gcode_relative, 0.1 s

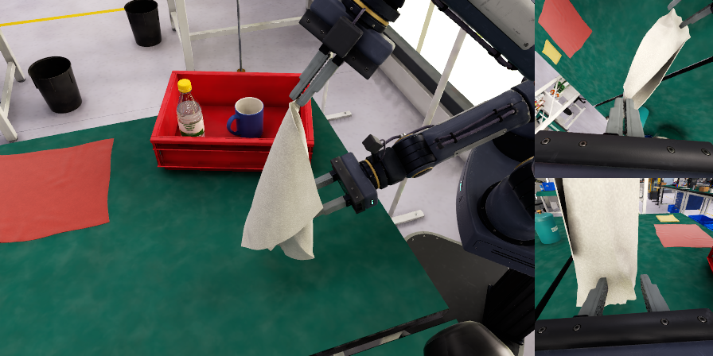R 470 430 168, 68 67 -29, 72 -70 6, 45. L 484 486 458, 41 40 -82, -91 9 -41, 2. Camera 323 910 791, 30 -60 -75, -89 -46 1

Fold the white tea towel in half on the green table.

T2 G91 G1 X0.0 Y0.0 Z0.0 A0.0 B0.0 C0.0 S3.6
